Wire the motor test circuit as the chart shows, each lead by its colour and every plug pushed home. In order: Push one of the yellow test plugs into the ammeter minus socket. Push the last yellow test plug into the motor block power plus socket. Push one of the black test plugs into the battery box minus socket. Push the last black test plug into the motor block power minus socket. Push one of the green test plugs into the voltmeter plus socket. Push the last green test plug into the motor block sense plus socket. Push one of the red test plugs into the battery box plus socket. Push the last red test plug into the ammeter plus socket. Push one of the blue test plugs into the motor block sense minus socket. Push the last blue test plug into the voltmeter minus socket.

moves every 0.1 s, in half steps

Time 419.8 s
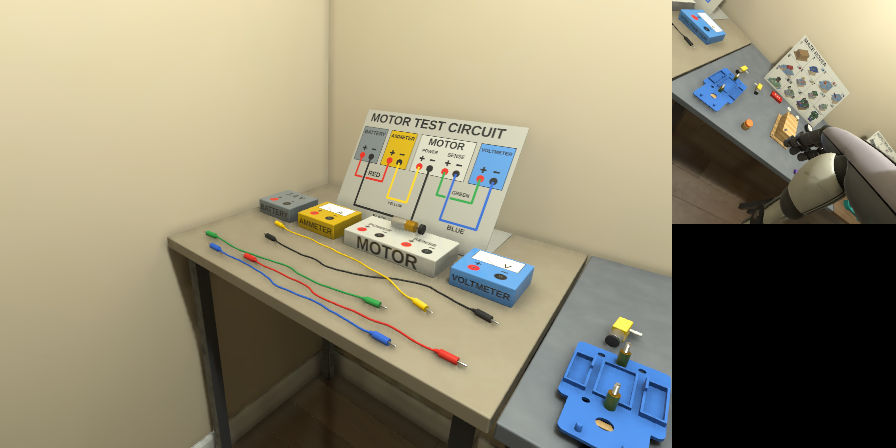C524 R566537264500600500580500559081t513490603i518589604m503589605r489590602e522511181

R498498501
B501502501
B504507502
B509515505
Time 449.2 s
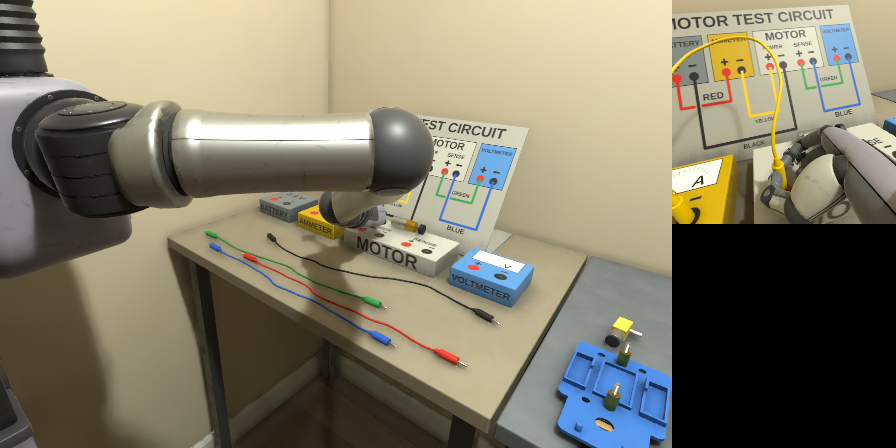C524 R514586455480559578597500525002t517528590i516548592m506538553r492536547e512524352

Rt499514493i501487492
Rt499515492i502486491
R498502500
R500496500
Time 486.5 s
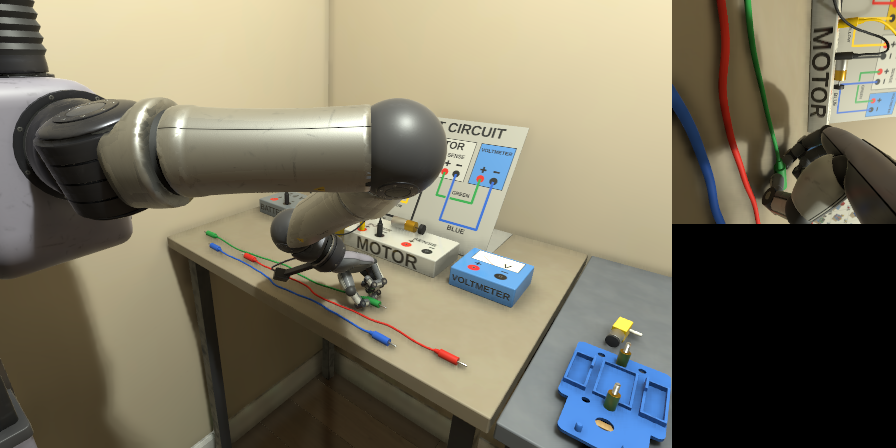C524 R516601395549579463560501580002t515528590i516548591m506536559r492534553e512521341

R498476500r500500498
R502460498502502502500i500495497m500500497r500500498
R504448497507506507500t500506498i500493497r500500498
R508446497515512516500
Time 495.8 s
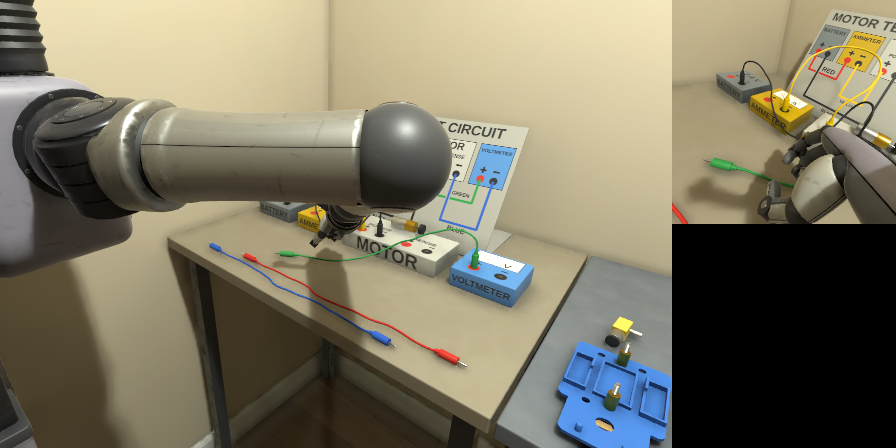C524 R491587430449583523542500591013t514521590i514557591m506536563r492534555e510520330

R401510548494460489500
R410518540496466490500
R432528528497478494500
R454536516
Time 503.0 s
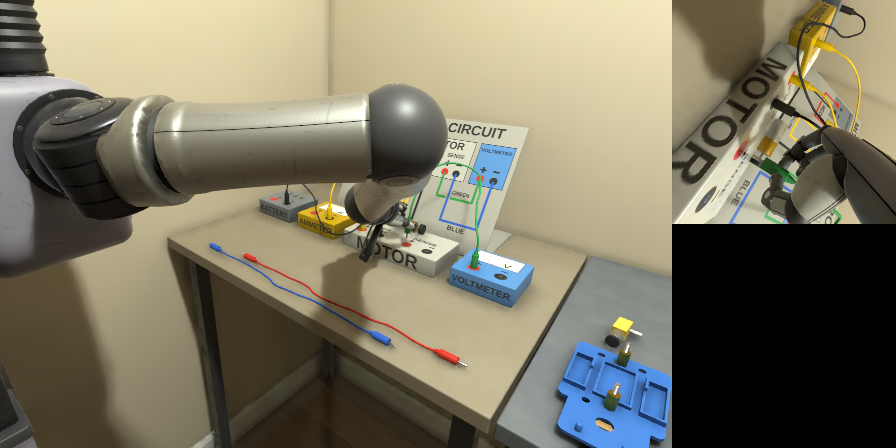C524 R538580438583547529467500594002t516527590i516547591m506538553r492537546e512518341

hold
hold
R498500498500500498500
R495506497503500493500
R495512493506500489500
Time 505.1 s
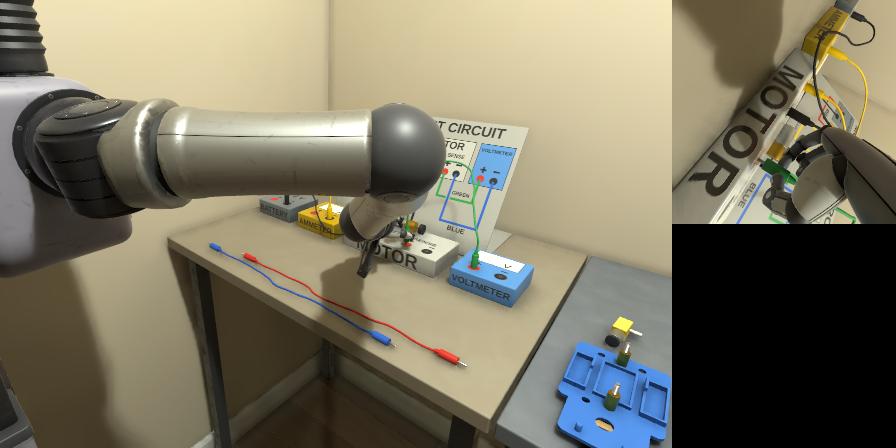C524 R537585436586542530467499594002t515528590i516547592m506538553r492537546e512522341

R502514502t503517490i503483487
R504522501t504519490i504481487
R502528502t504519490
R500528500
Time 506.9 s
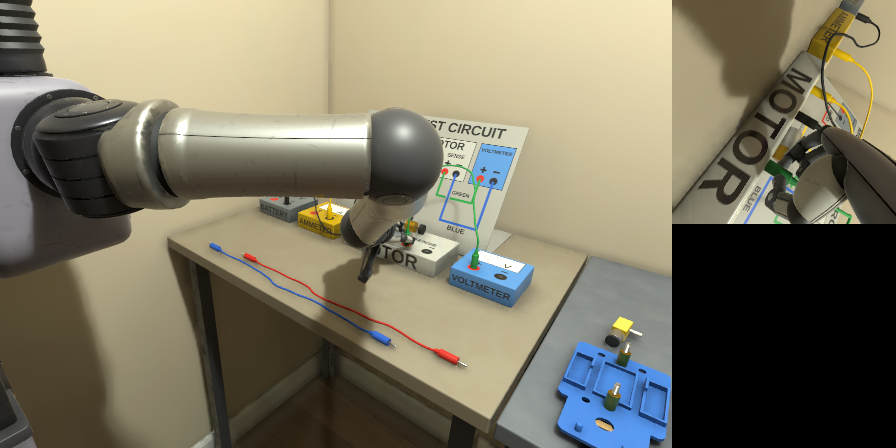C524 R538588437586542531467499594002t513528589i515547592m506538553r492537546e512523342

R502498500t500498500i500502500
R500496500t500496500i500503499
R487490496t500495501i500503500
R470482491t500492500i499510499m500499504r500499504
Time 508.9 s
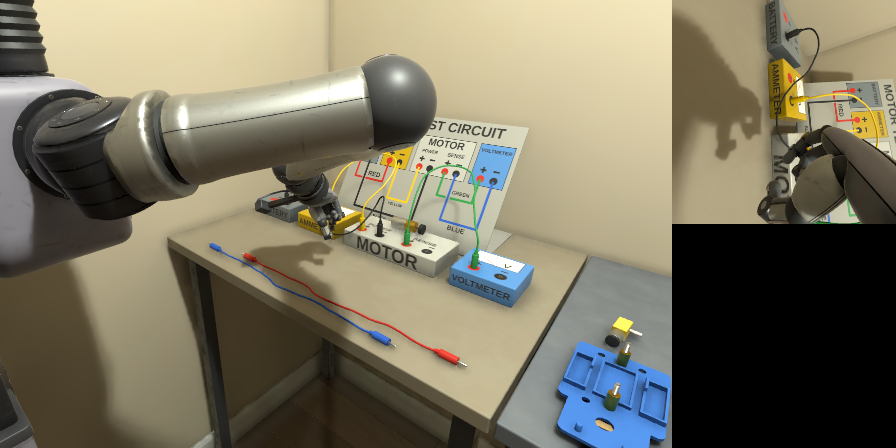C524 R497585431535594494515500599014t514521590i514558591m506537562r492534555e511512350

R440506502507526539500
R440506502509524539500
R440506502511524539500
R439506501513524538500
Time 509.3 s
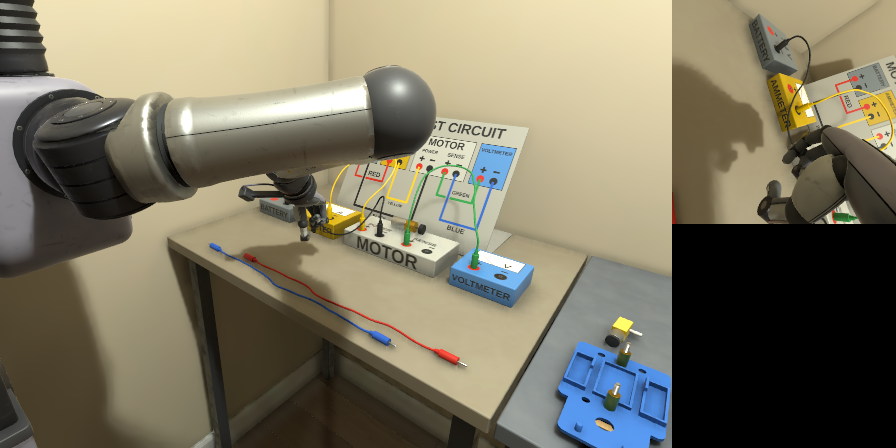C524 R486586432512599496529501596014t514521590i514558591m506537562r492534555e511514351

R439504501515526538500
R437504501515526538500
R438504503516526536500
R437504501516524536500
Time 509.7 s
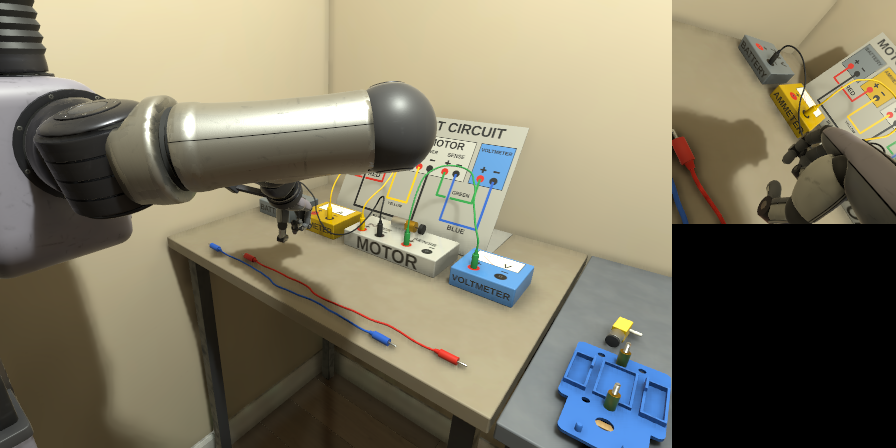C524 R475587432490599504543501590014t514521590i514558591m506537562r492534555e512518351

R439504501518524535500
R439506499520524535500
R437508499522526535500
R437512501522526533500e500556500
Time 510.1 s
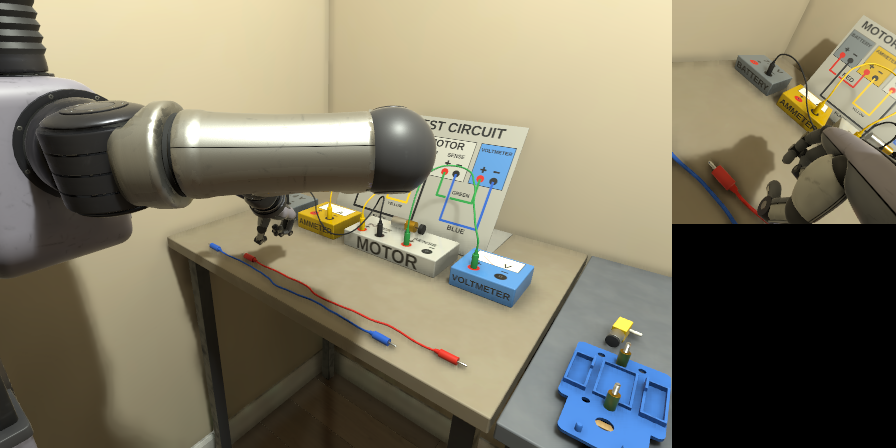C524 R466588432474595516554501584014t514521590i514558591m506537562r492534555e512523351

R437516501521524529500
R441522500521520525500
R453530498515512518500
R467534498
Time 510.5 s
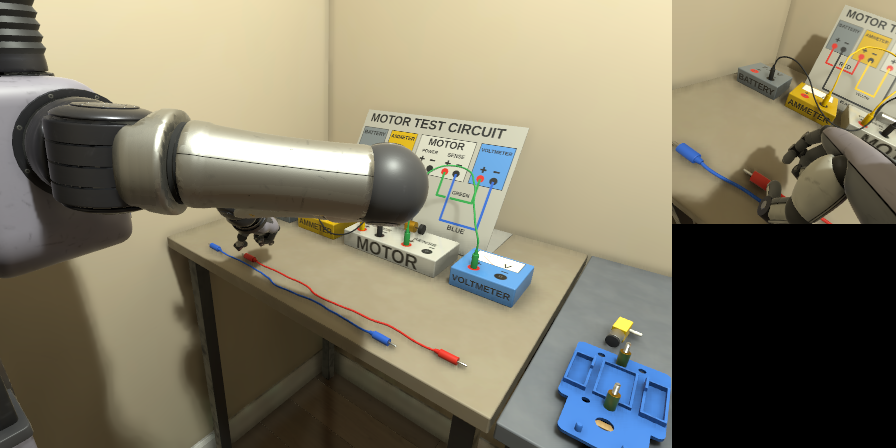C524 R455592432462587531564501577014t514521590i514558591m506537562r492534555e512533352

R482528499503502504500
hold
hold
hold
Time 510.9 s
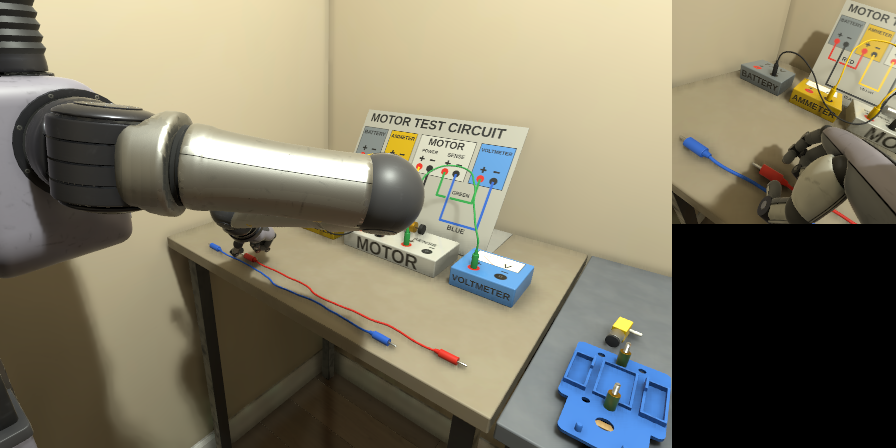C524 R454595432461587531564501576014t514521590i514558591m506537562r492534555e511536353

hold
R504512511502502498500
R506526521
R505532519
R502532512
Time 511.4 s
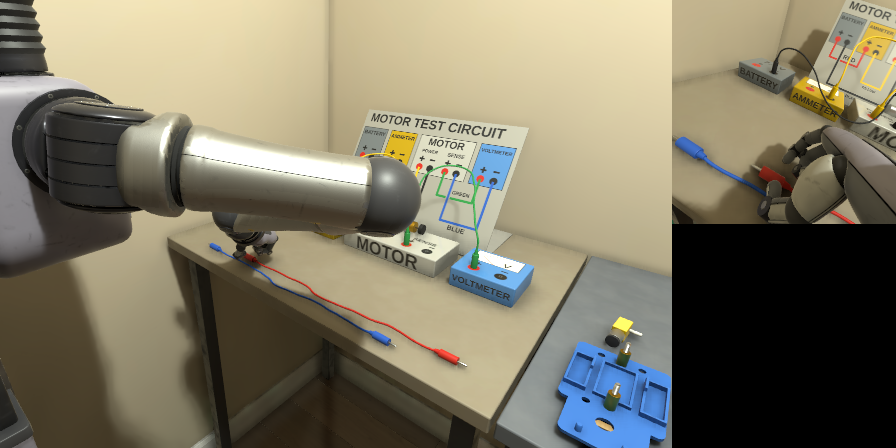C524 R455597434462587532565500576014t514521590i514558591m506537562r492534555e511538355

R501526504
R498520502
R498514500
hold
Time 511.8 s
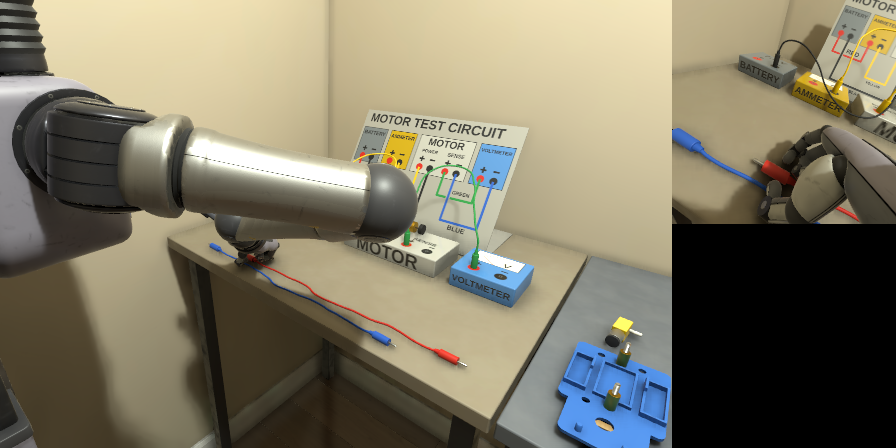C524 R455602435462587532565500576014t514521590i514558591m506537562r492534555e510540356

R498506500
hold
Rt499500501
Rt499503501i500496500
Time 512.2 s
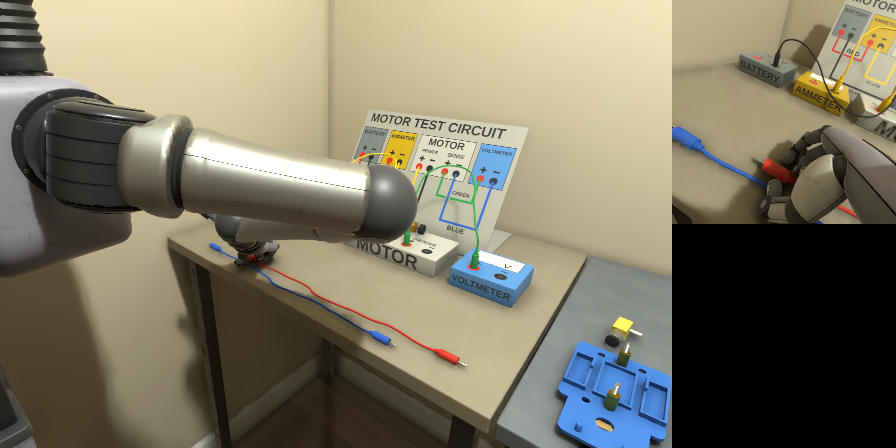C524 R455602435462587532565500576014t515521590i514558591m506537562r492534555e510540356

R498502502t500504501i501495500
hold
Rt500503501i501495500
Rt499503500i500495500
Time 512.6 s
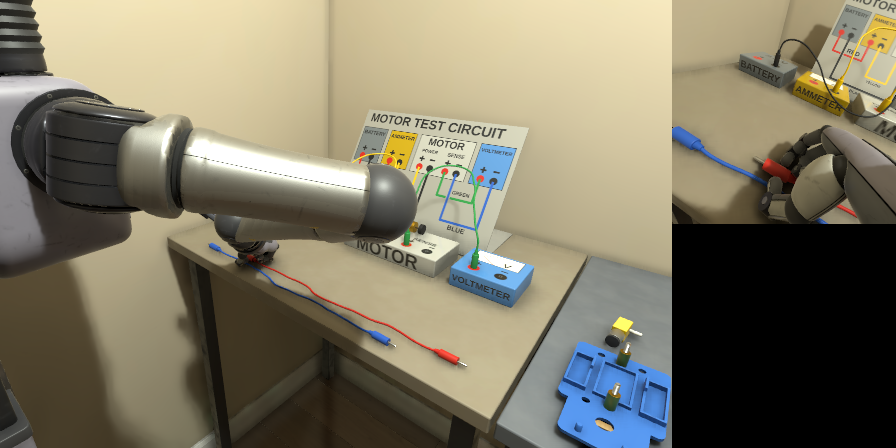C524 R455602434462587532565500576009t515524590i515553592m506537562r492534555e510540356

Ri500495500
Rt499503500i500495500
Rt499503500i501495500
Rt499500501i500499500
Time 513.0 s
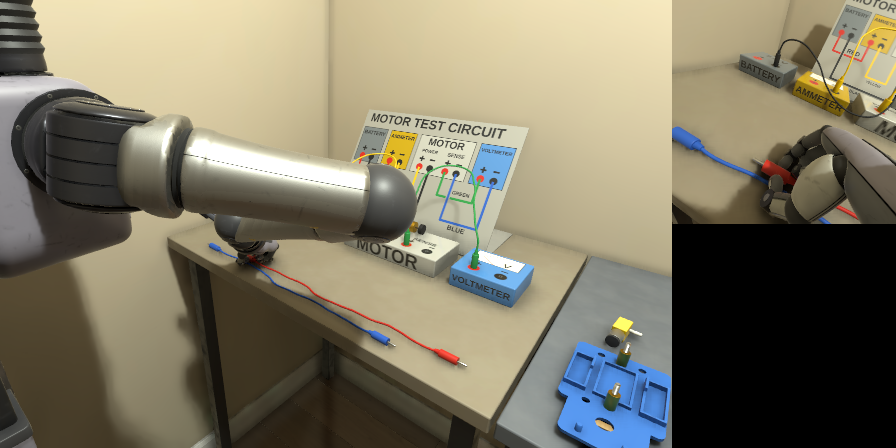C524 R455602435462587532565500576004t515526590i515548592m506537562r492534555e510540356

Rt500505498i501495497m500500499r500500499
Rt500511495i502489493m500500497r500500497
Rt501515493i503486491
Rm500500497
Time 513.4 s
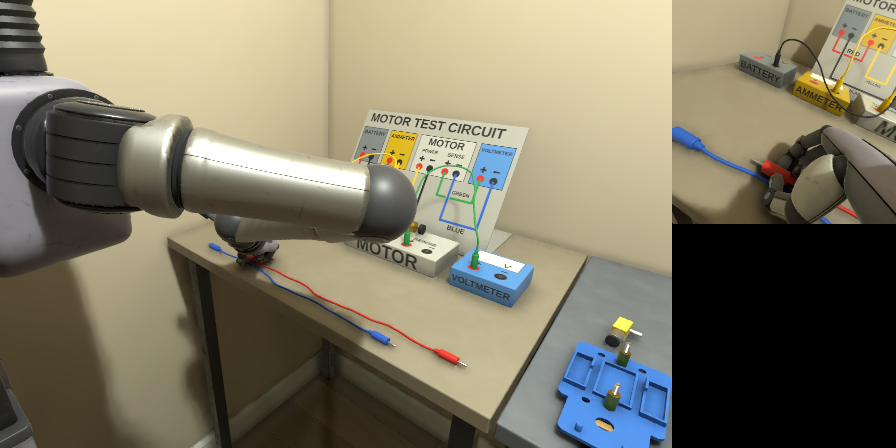C524 R455602435462587532565500576002t516527590i516546591m506537560r492534553e510540356

Rm500500497r500500498
Rt501515493r500500498
R500494502i503486491m500500497r500500498
R498480502
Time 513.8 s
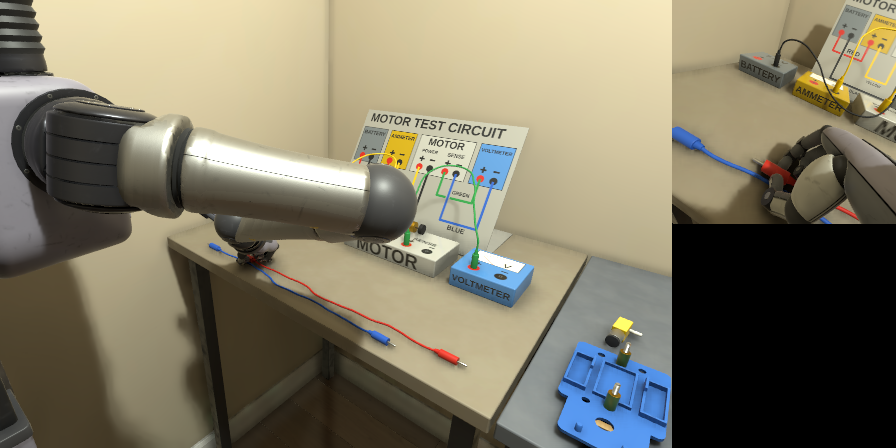C524 R455602435462587532565500576002t516527590i516546592m506537557r492534551e510540356

R499464508497496496500m500500498r500500498e501482506
R497448519494490491500m500500498
R499444529489482482500
R499448539481476475500m500501498r500501498
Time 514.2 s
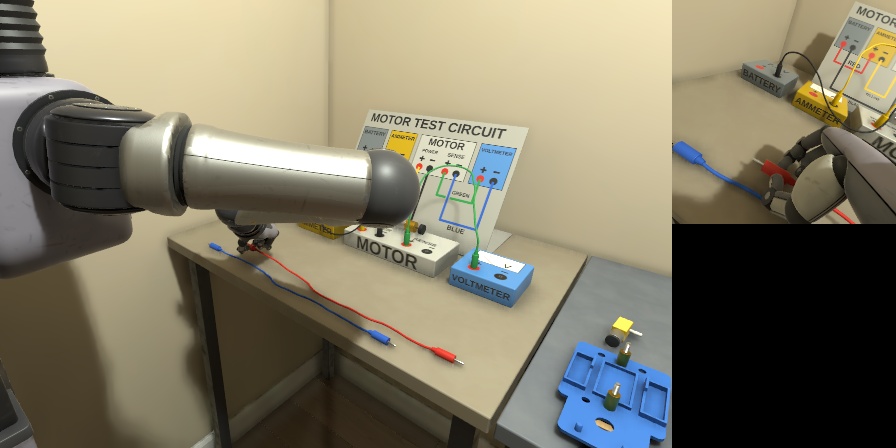C524 R455596436464588530563500578002t515527590i516546592m506537554r492534549e511535359

R498458547479472471500
R495464552478470469500
R493470554480470467500e477444575
R494474556482470465500r500501499
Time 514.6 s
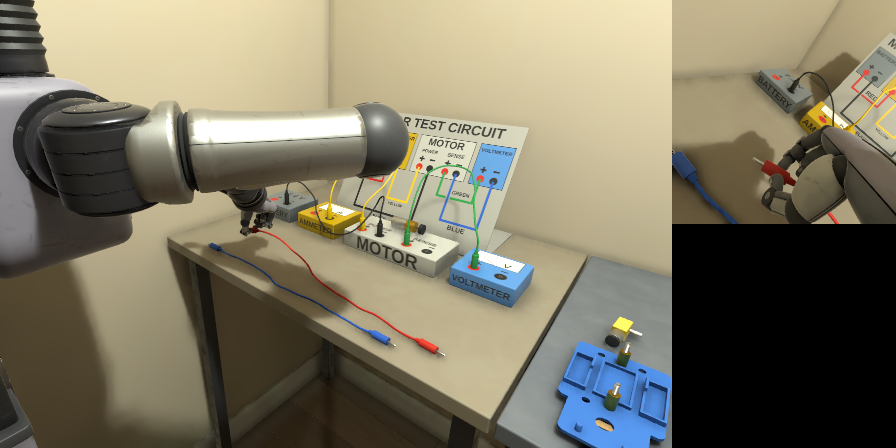C524 R455589443476596514549500587002t515527590i516546592m506538553r492535547e508524371

R492478558484468464500
R492482560486468464500
R492484560488468464500
R492486558488470464500
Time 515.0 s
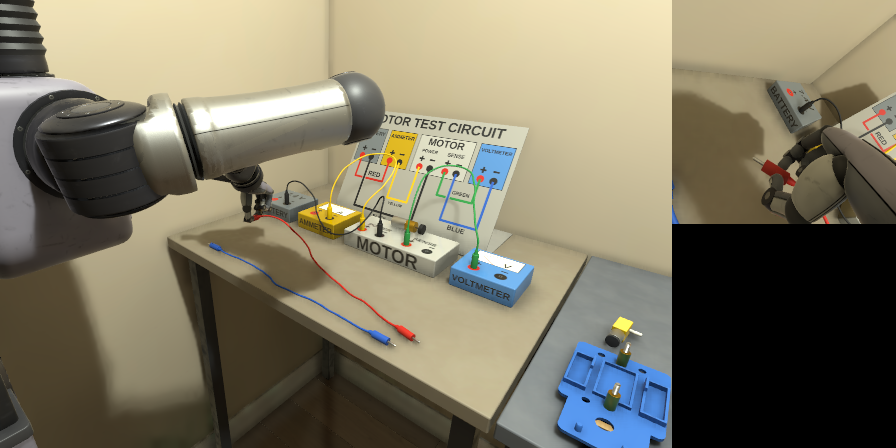C524 R455586454497600501530499595002t515527590i516546592m506538553r492536547e502516383

R492484558489470463500
R492484558491470461500
R492484558495468460500
R492486556495468460500e453484547
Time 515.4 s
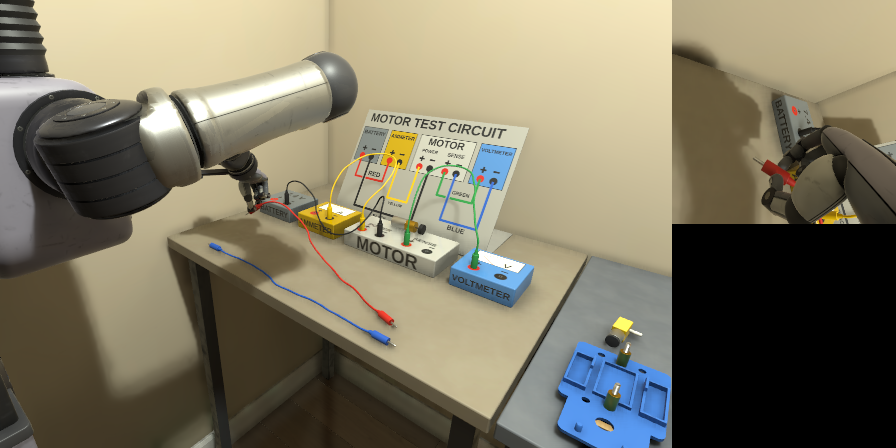C524 R454584463516599498515500599002t515527590i516546592m506538553r492536547e493511393

R492486556497468462500
R492486556499470462500
R492484556501470461500
R492484556503468461500
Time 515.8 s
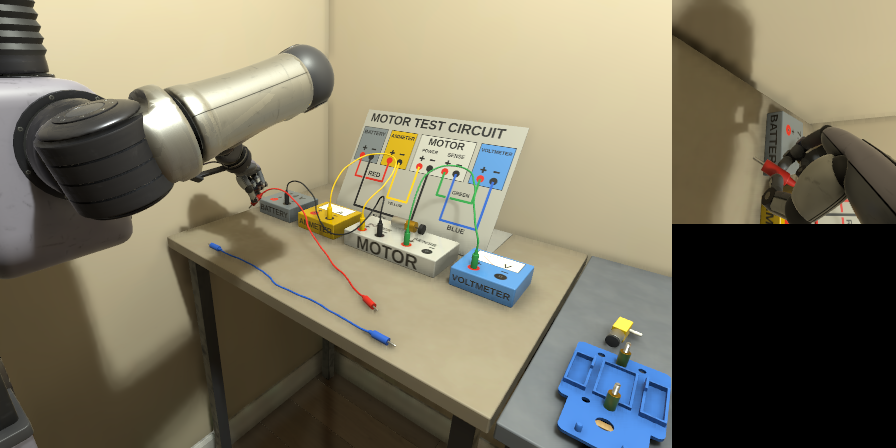C524 R454581474541591502495500600002t515527590i516546592m506538553r492536547e485509400

R491484554506468462500
R493484554506468462500
R496486556508468462500
R498486557510468462500
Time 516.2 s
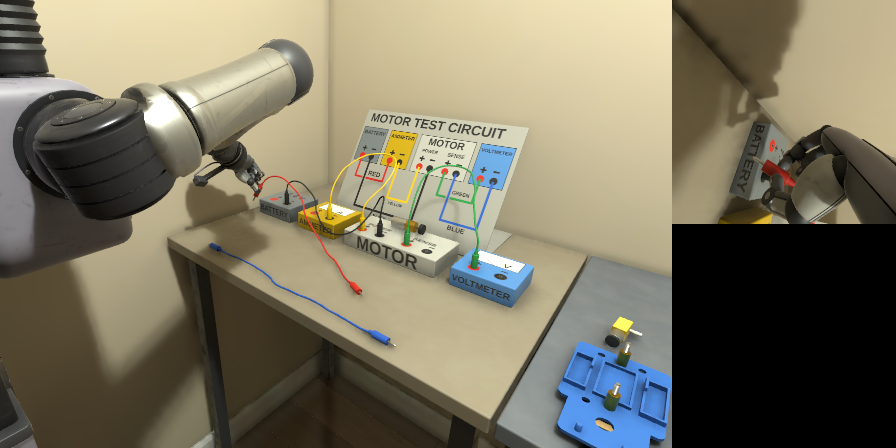C524 R453578483558580514476500597002t515527590i516546592m506538553r492536547e478507405

R500488557512468463500
R502488557514470463500
R506490556516470463500
R512492555516468465500e486518513
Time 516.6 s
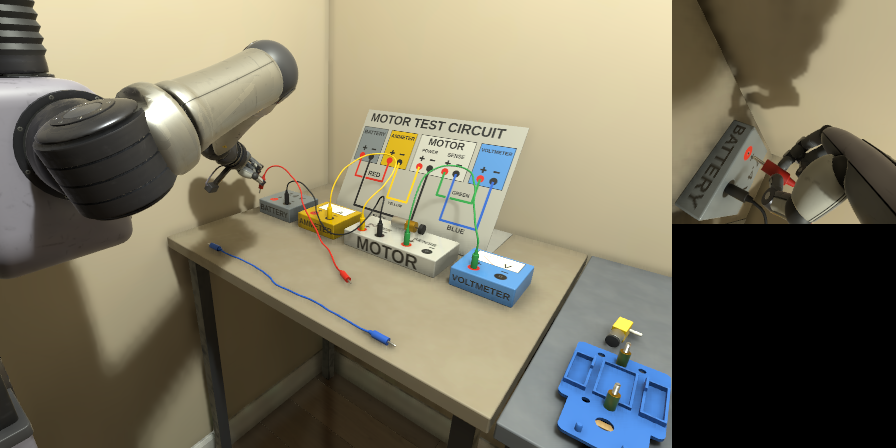C524 R454576492569567529461500592002t515527590i516546592m506538553r492536547e472508408

R518500554516470467500e494524509
R523510551515472471500e499534508
R524520543513480480500
R522532531508488488500
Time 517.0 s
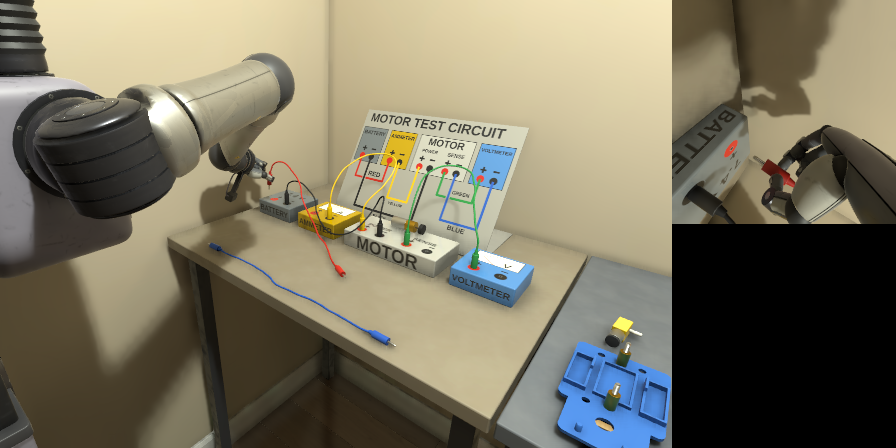C524 R457576502573550546447500584002t515527590i516546592m506538553r492536547e471513410

R516532520
hold
hold
hold
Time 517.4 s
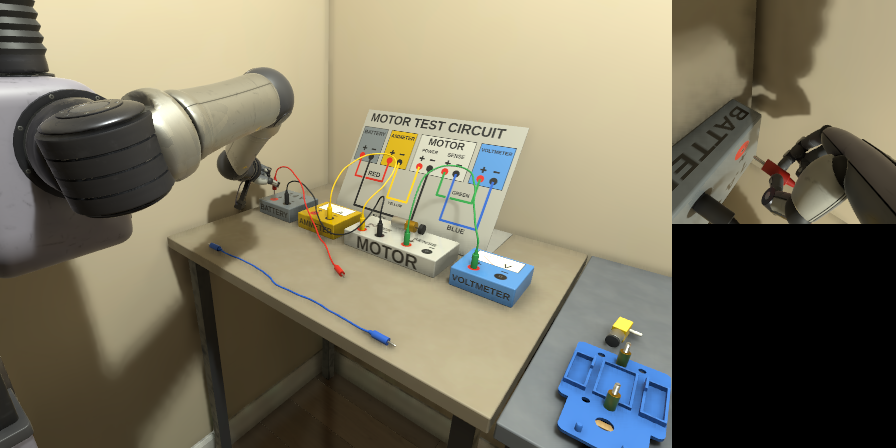C524 R459581506573546550444500583002t515527590i516546592m506538553r492536547e470517411

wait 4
R500498498
hold
hold
R497506494503500493500
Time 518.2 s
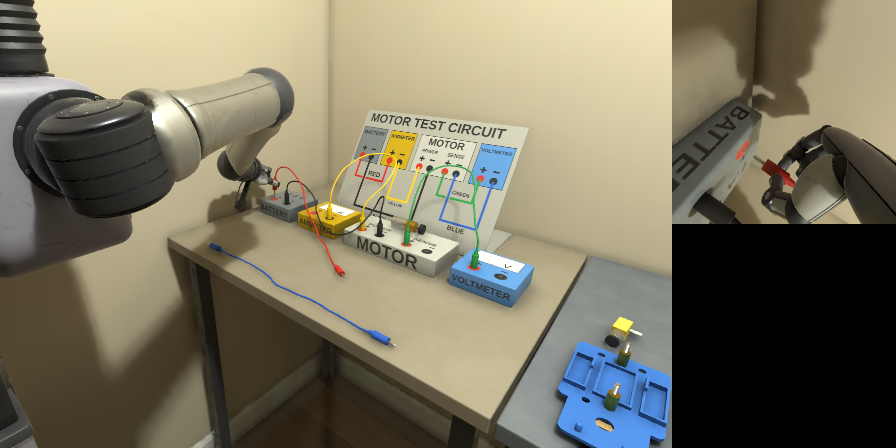C524 R459581506573546550444500583002t515527590i516546592m506538553r492536547e471517411

R495514493504500487500
R493518493504500487500
R495514495
R497510496
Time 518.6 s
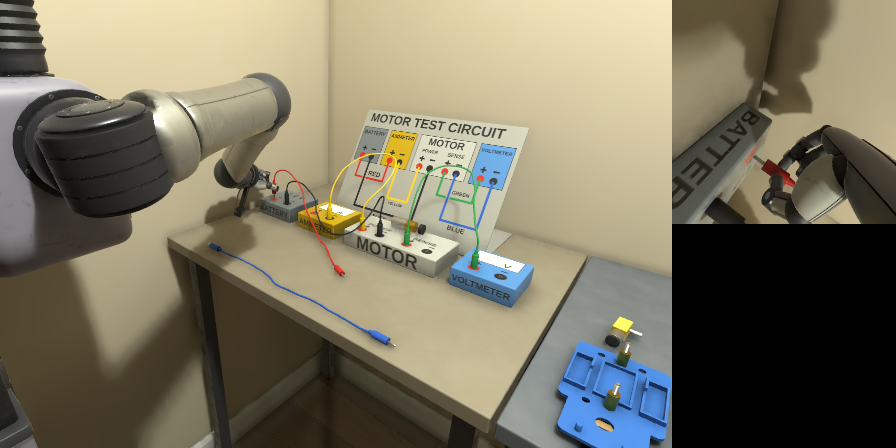C524 R459583505576541551444502583002t515527590i516546592m506538553r492536547e469519411

R499510496
R500512498
R498512498
R498512498
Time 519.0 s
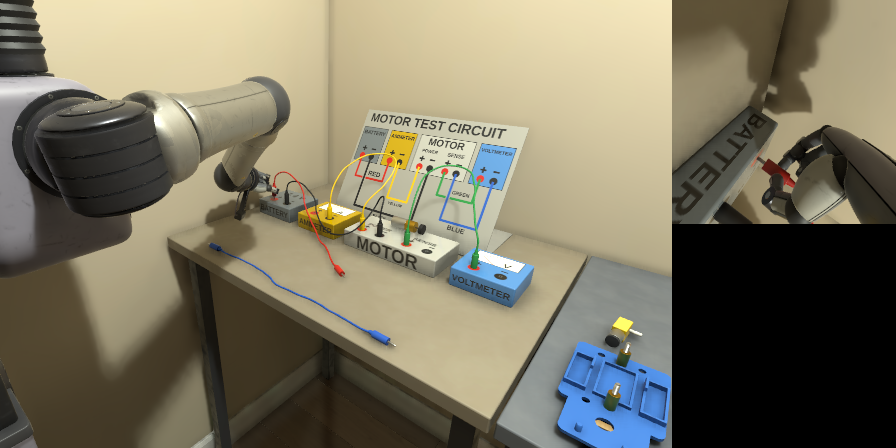C524 R459585505576540551444502583002t515527590i515546592m506538553r492536547e469520412

hold
hold
hold
hold
R498506498t502518489i504482487
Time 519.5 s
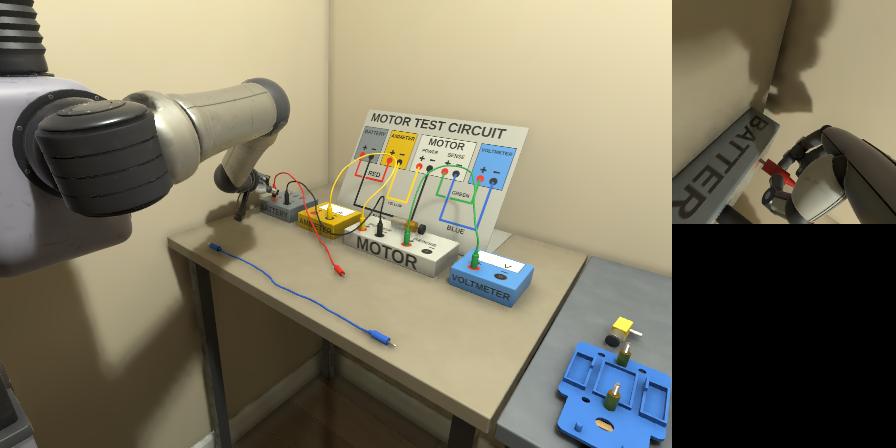C524 R459585505576540551444502583002t515527590i515546592m506538553r492536547e469521412

R497514496t502519489i504482486
R497520496
R497522496
R499524496
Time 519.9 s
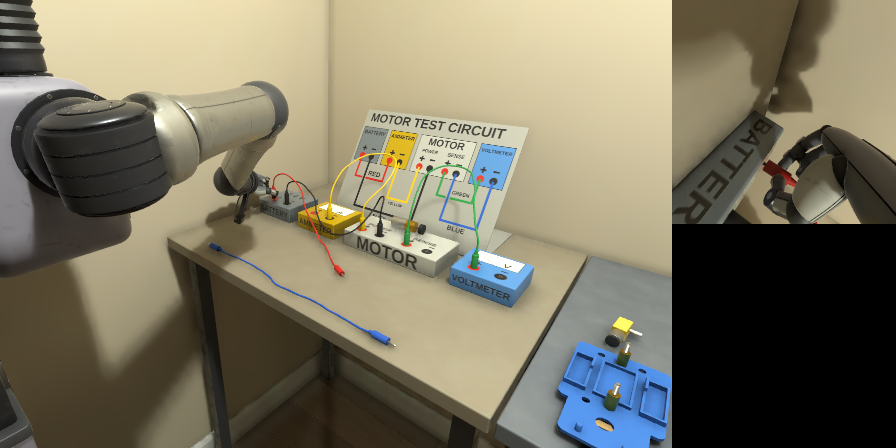C524 R458587505576540551444501583002t514528590i515547592m506538553r492536547e468522412

R500524498
hold
R500520498
hold
hold
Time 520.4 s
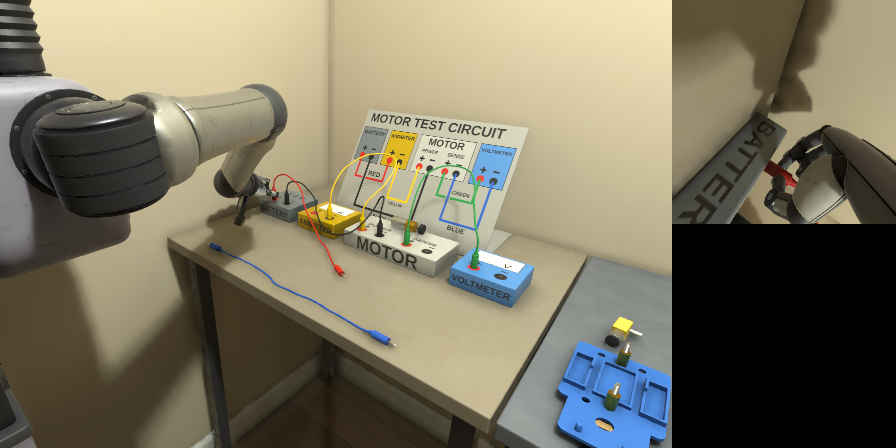C524 R459588505576540551444501583002t513528590i515547592m506538553r492536547e468523412

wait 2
R500512498
R500506498t503515492i503485490
R500502498t501505498i501494497
R500500498t500499500i500501500
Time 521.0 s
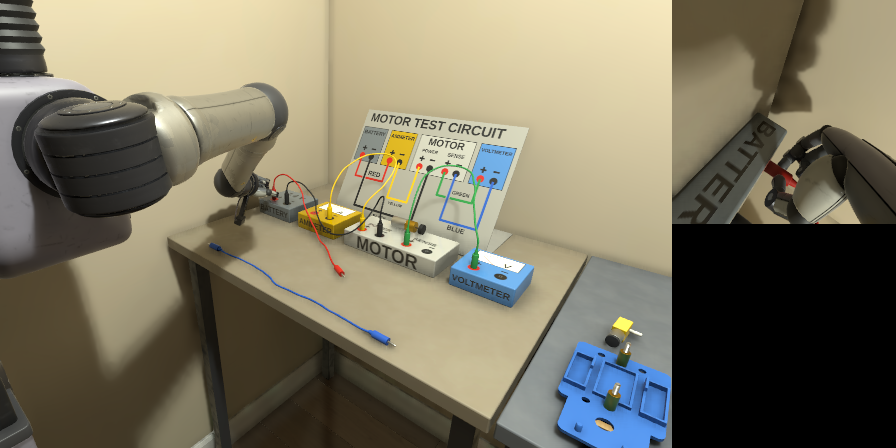C524 R458588504576540551444501583002t513528590i515547593m506538553r492536547e468522412

R500498498t500498500i500502500
R498496498t500496500i500503500
R486488490t500496500i500504500
R472478481t500491501i498511499m500499504r500499504
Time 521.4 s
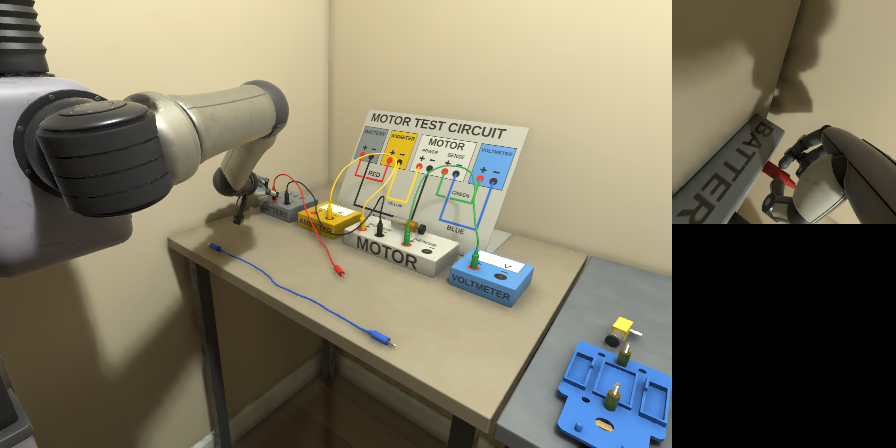C524 R457587504576541551444502583008t512524590i515551593m506538553r492536547e468521412

R456462471500506502500t501496500i499508499m500498506r500498505
R451450464499516504500m500498506r500498506e496470499
R462442458497528507500m500500505r500499505e503476495
R483442450494538509500t501501500m500500504r500500504e505476495
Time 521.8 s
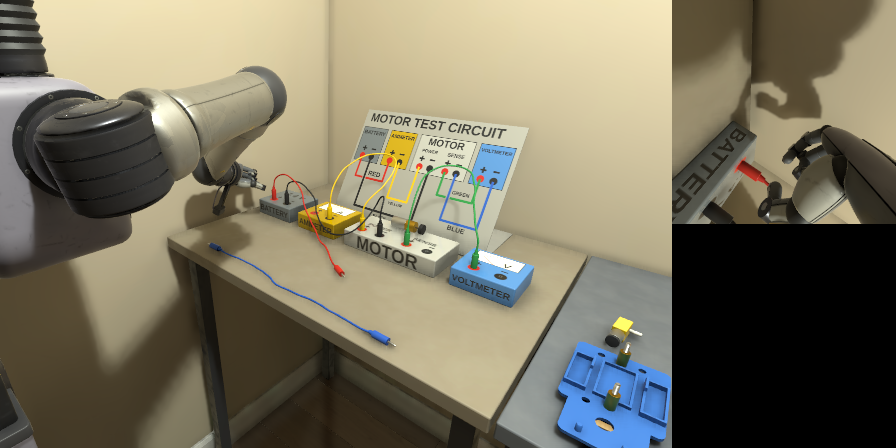C524 R451580498578543545450501587014t513520590i514558592m506536559r492534553e468516412

R510456439494544509500e513480492
R530472430494548511500e518480489
R544490425496548511500e526488485
R552498426498548511500
